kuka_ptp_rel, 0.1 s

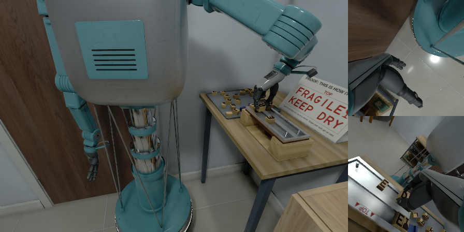R joints -62 36 51 104 89 -100 -136, 13 -491 917, 0 0 -100, -27 96 0, 12, tips 15 27 124, 15 65 126, 6 45 63. L joints -9 4 -9 23 -6 -31 28, -74 278 542, -82 -3 -57, -54 -29 79, 96, tips 15 12 123, 21 -106 124, 4 -106 125. Torso joints 418. Base. Camera -648 -204 1268, 85 8 -52, 8 -100 -3

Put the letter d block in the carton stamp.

R: PTP_REL {A1 0.12, A2 0.03, A3 -0.16, A4 -0.01, A5 -0.07, A6 0.08, A7 0.08}
R: GRIP(0.0)
L: PTP_REL {A1 0.03, A2 0.00, A3 0.00, A4 -0.06, A5 0.01, A6 0.04, A7 -0.02}
